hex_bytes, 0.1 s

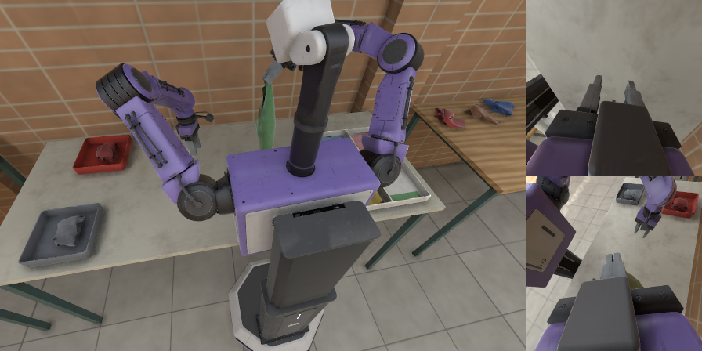R 27 419 798, -63 57 -52, -64 0 77, 2. L -260 702 738, 9 98 -15, 7 15 99, 44. Base. Camera 1667, 2 76 65, 100 -3 0

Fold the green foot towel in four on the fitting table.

84977082185B7C77A3FFF80080080080080080088B800800800
